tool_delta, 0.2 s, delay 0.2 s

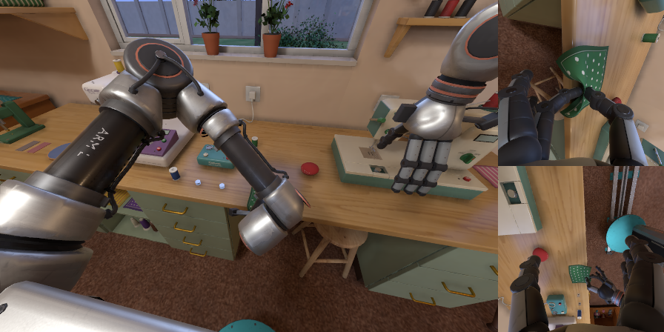R 336 258 288, 0 100 0, -19 0 -98, 126, tips 0 -75 145, 23 74 146, 0 74 147, -23 74 147. L 56 485 320, 13 71 69, 14 -70 70, 0, tips 0 12 144, 23 -78 145, 0 -6 145, -23 -79 144. Base. Camera 714, 0 68 73, 100 0 0

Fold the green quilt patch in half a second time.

R500500500t500499501i500500500m500499500r500500500 L500530499547500500499t500490496i500500500m500511495r500500500
